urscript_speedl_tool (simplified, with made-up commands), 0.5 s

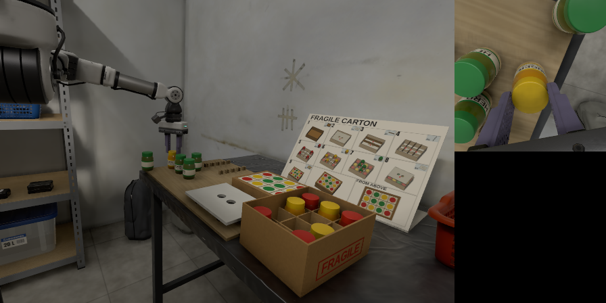R -211 217 921, 0 100 0, -92 0 38, 39. Base. Camera 302, 1 22 98, 100 -6 0

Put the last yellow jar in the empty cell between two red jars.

speedl(in_tool([0.000, 0.000, -0.046, 0.00, 0.00, 0.00]), a=5)
rq_move(187)
set_base([0.000, 0.000, 0.000])
